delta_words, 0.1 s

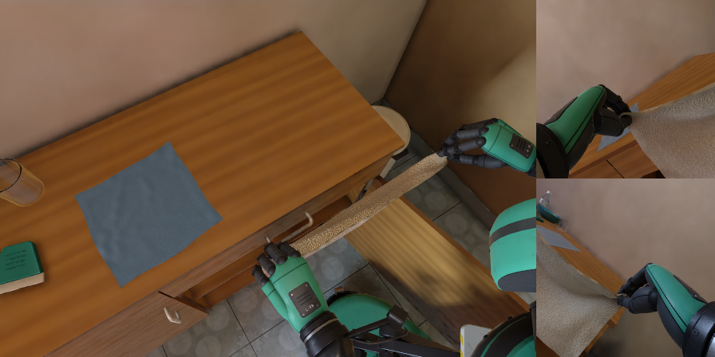R 354 590 341, -55 77 33, -64 -64 42, 0, tips 16 38 125, 22 53 126, 5 50 125, -12 47 122, -28 49 109. L 15 592 135, -33 77 55, 40 64 -66, 0, tips 15 -44 123, 20 -56 125, 4 -54 125, -13 -50 122, -28 -52 109. Camera 1518, -1 90 44, 100 1 0

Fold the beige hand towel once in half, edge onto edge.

R left 4 away 6 tipaway 0t503537482i496478490m500492496r500500500l500500500 L left 4 up 1 away 6t504474487i500517493m500507497r500500500l500500500
